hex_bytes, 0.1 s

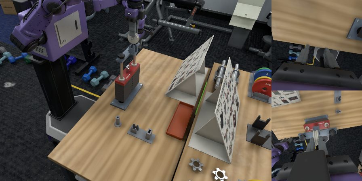R 11 462 877, 0 100 0, -44 0 -90, 15. L 45 739 1184, 0 100 0, -44 0 -90, 47. Base. Camera 1631, 3 69 72, 100 -5 0

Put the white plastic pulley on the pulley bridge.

8017FD80A800800800E88800800800800800800810800800800
